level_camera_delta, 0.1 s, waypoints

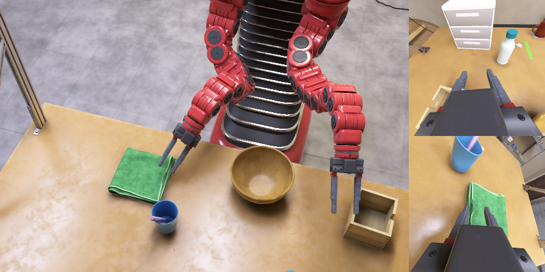R -123 1348 870, -53 61 -58, -83 -49 25, 35. L 371 1207 639, -4 57 -82, -100 0 5, 47. Camera 1409, 0 81 59, 100 0 0

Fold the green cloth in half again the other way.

R503471505497499481521 L500500501500500499500
